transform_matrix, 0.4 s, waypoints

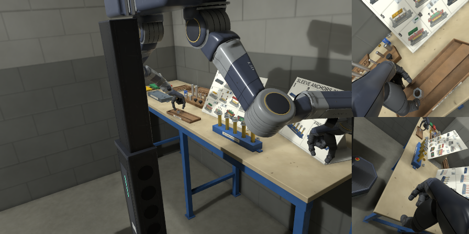R 376 -405 144, 0 -1 -100, 14 99 -1, 23, tips 16 20 124, 15 73 125, 7 43 74, -10 41 66, -21 39 60. L 393 590 47, 0 0 -100, -99 13 0, 25, tips 15 -19 124, 15 -75 126, 6 -44 74, -10 -40 66, -21 -39 59. Base. Camera -358 -833 595, 42 83 -35, 87 -48 -8
right matrix: -0.990 0.138 0.001 0.376 0.138 0.990 -0.006 -0.405 -0.001 -0.006 -1.000 0.144; gripper: 0.023; thumb: 0.016 0.020 0.124; index: 0.015 0.073 0.125; middle: 0.007 0.043 0.074; ring: -0.010 0.041 0.066; little: -0.021 0.039 0.060
left matrix: -0.128 -0.992 -0.001 0.393 -0.992 0.128 -0.001 0.590 0.001 0.001 -1.000 0.047; gripper: 0.025; thumb: 0.015 -0.019 0.124; index: 0.015 -0.075 0.126; middle: 0.006 -0.044 0.074; ring: -0.010 -0.040 0.066; little: -0.021 -0.039 0.059
base: 0.000 0.000 0.000

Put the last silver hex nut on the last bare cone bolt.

left matrix: -0.138 -0.990 -0.002 0.387 -0.990 0.138 0.000 0.590 0.000 0.002 -1.000 0.031; thumb: 0.015 -0.020 0.125; index: 0.015 -0.075 0.125; middle: 0.006 -0.044 0.073
